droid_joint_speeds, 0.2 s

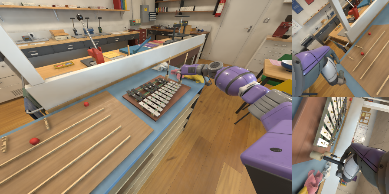R joints 70 67 -33 60 129 -34 -139, 652 -560 120, 84 -39 -37, 42 91 1, 1, tips 18 34 106, 19 56 108, 6 45 63, -10 43 56. L joints 146 97 -83 114 90 -87 16, 400 437 263, 0 0 -100, -100 1 0, 16, tips 17 -25 107, 18 -69 108, 6 -44 74, -10 -41 66. Torso joints 399. Base. Head -26 40. Camera 173 -37 428, 69 -34 -64, -44 -90 0

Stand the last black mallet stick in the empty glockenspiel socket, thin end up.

[0.01, -0.01, 0.01, -0.02, 0.00, -0.02, -0.01, 0.99, 0.000, 0.000, 0.000, 0.000, 0.000, 0.000, 0.000, 0.000, 0.000, 0.000, 0.000, 0.000, 0.00, 0.00, 0.00, 0.00, 0.00, 0.00, 0.00, 0.84, 0.000, 0.000, 0.000, 0.000, 0.000, 0.000, 0.000, 0.000, 0.000, 0.000, 0.000, 0.000, 0.000, 0.000, 0.000, 0.00, 0.00, 0.00]
